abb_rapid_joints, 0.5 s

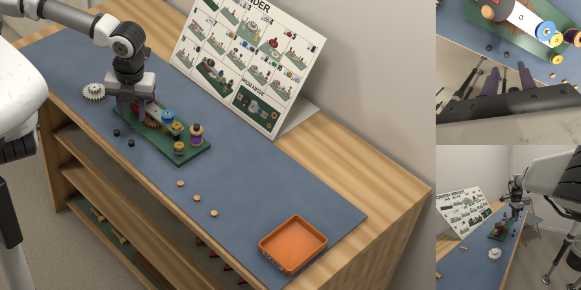R joints -70 109 80 138 70 82 75, 555 -12 118, 0 0 -100, 61 -79 0, 38. Torso joints 594. Base. Camera -184 -929 1235, 53 45 -72, 69 -72 5
MoveAbsJ [-70.3,108.9,80.3,137.5,70.3,82.4,75.0], vmax, fine, tool0;
g_MoveTo 38.0;
Set_torso [593.8];
Set_base [0.0,0.0,0.0];

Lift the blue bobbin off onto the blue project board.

MoveAbsJ [-65.6,107.7,79.4,132.4,70.0,85.6,54.3], vmax, fine, tool0;
g_MoveTo 44.0;
Set_torso [594.7];
